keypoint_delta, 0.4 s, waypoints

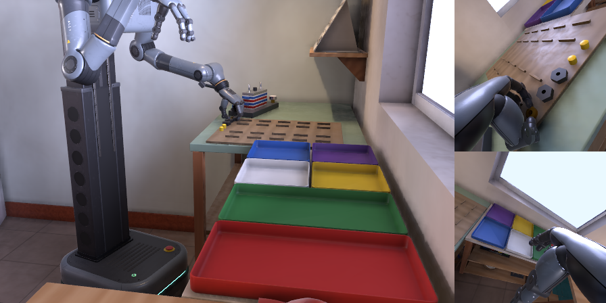R -154 36 1277, 0 100 0, 88 0 -48, 96, tips 17 -13 122, 29 106 123, 6 107 125, -18 107 121. L 21 390 1799, 0 100 0, -86 0 51, 7, tips 18 -28 107, 25 -61 109, 6 -44 71, -13 -41 64. Base. Camera 1198, 0 28 96, 100 0 0

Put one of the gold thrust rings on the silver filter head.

R501501500 L501489500504501496492501503t500496499i500503499m500500496r500500496 B500500500
